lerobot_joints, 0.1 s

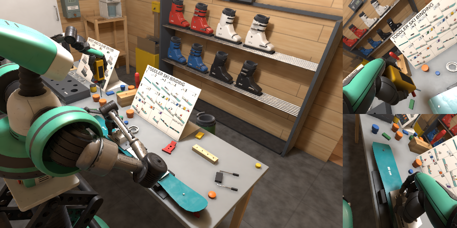R joints 54 22 -72 121 35 -80 39, 347 94 75, -7 -1 -100, 69 73 -6, 3, tips 17 34 107, 18 61 107, 6 43 69, -10 41 62, -21 40 56. L joints 116 86 -84 128 81 -81 42, 432 302 311, 0 1 -100, -100 1 0, 36, tips 16 -21 125, 22 -72 125, 5 -72 125, -12 -63 121, -28 -68 109. Torso joints 255. Base. Camera -128 -750 817, 61 57 -55, 71 -71 5
{"right_j1.pos": 53.8, "right_j2.pos": 22.3, "right_j3.pos": -72.0, "right_j4.pos": 120.7, "right_j5.pos": 35.4, "right_j6.pos": -80.0, "right_j7.pos": 39.2, "right_grip.pos": 3, "right_thumb_x.pos": 17.3, "right_thumb_y.pos": 34.4, "right_thumb_z.pos": 106.6, "right_index_x.pos": 18.1, "right_index_y.pos": 60.8, "right_index_z.pos": 107.2, "right_middle_x.pos": 6.5, "right_middle_y.pos": 43.5, "right_middle_z.pos": 69.0, "right_ring_x.pos": -10.1, "right_ring_y.pos": 41.2, "right_ring_z.pos": 61.7, "right_little_x.pos": -21.5, "right_little_y.pos": 39.9, "right_little_z.pos": 56.0, "left_j1.pos": 115.9, "left_j2.pos": 86.3, "left_j3.pos": -84.4, "left_j4.pos": 127.9, "left_j5.pos": 81.4, "left_j6.pos": -81.4, "left_j7.pos": 41.6, "left_grip.pos": 37, "left_thumb_x.pos": 15.7, "left_thumb_y.pos": -20.9, "left_thumb_z.pos": 124.5, "left_index_x.pos": 22.0, "left_index_y.pos": -71.7, "left_index_z.pos": 125.1, "left_middle_x.pos": 4.5, "left_middle_y.pos": -71.6, "left_middle_z.pos": 125.4, "left_ring_x.pos": -12.5, "left_ring_y.pos": -62.9, "left_ring_z.pos": 120.7, "left_little_x.pos": -27.8, "left_little_y.pos": -67.6, "left_little_z.pos": 109.5, "t1.pos": 255.4, "forward.pos": 0.0, "left.pos": 0.0, "turn_left.pos": 0.0}

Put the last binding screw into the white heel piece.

{"right_j1.pos": 54.1, "right_j2.pos": 22.1, "right_j3.pos": -71.7, "right_j4.pos": 120.9, "right_j5.pos": 35.9, "right_j6.pos": -80.5, "right_j7.pos": 39.3, "right_grip.pos": 7, "right_thumb_x.pos": 17.4, "right_thumb_y.pos": 31.6, "right_thumb_z.pos": 107.2, "right_index_x.pos": 17.5, "right_index_y.pos": 62.4, "right_index_z.pos": 107.2, "right_middle_x.pos": 6.5, "right_middle_y.pos": 43.1, "right_middle_z.pos": 72.1, "right_ring_x.pos": -10.1, "right_ring_y.pos": 40.1, "right_ring_z.pos": 64.7, "right_little_x.pos": -21.4, "right_little_y.pos": 39.0, "right_little_z.pos": 58.4, "left_j1.pos": 116.0, "left_j2.pos": 86.2, "left_j3.pos": -84.3, "left_j4.pos": 127.8, "left_j5.pos": 81.5, "left_j6.pos": -81.5, "left_j7.pos": 41.6, "left_grip.pos": 22, "left_thumb_x.pos": 19.2, "left_thumb_y.pos": -57.0, "left_thumb_z.pos": 111.5, "left_index_x.pos": 20.8, "left_index_y.pos": -48.9, "left_index_z.pos": 117.4, "left_middle_x.pos": 4.2, "left_middle_y.pos": -59.3, "left_middle_z.pos": 121.4, "left_ring_x.pos": -12.5, "left_ring_y.pos": -61.8, "left_ring_z.pos": 120.8, "left_little_x.pos": -27.7, "left_little_y.pos": -67.5, "left_little_z.pos": 109.4, "t1.pos": 255.5, "forward.pos": 0.1, "left.pos": 0.0, "turn_left.pos": 0.0}
